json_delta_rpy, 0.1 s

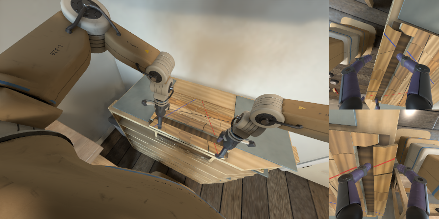R 379 -121 62, -1 7 -100, -100 -4 0, 61, tips 0 -39 146, 0 39 147. L 366 190 122, 0 4 -100, 94 34 2, 59, tips 0 39 146, 0 -37 146. Base. Camera 87 34 608, 57 27 -78, 43 -90 0

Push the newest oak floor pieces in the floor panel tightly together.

{"right": {"position": {"x": -2.6, "y": 1.6, "z": 5.4}, "rotation": {"roll": -0.6, "pitch": -0.2, "yaw": 4.4}, "grip": 0.54, "index": {"index_x": 0.0, "index_y": -1.5, "index_z": 0.0}}, "left": {"position": {"x": -2.1, "y": -7.3, "z": -2.0}, "rotation": {"roll": 0.4, "pitch": 0.0, "yaw": -7.2}, "grip": 0.49}}
